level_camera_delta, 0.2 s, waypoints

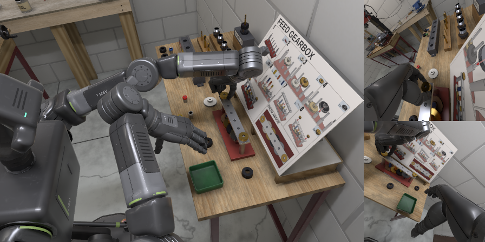R -64 571 423, 0 100 0, 99 0 14, 96, tips 15 -12 123, 21 106 124, 4 106 125, -13 107 122, -28 104 102. L 85 674 717, 2 100 0, 70 -1 -71, 13, tips 15 -28 124, 16 -66 126, 7 -44 63, -10 -42 56, -22 -42 51. Base. Camera 782, -8 74 66, 99 10 0

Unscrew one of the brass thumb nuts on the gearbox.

R500500500500500500500 L500500500500500500487t501491498i501510497m500500500r500500500l501501501
